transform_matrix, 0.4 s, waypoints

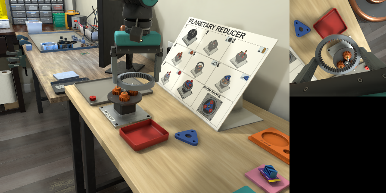R 495 189 152, 0 -1 -100, -98 21 0, 102. Camera 255 -378 394, 39 81 -43, 91 -41 5
matrix: -0.206 -0.979 0.000 0.495 -0.979 0.206 -0.010 0.189 0.010 -0.003 -1.000 0.152; gripper: 0.102

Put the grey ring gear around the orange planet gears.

matrix: -0.188 -0.982 0.000 0.492 -0.982 0.188 -0.002 0.259 0.002 0.000 -1.000 0.126; gripper: 0.092
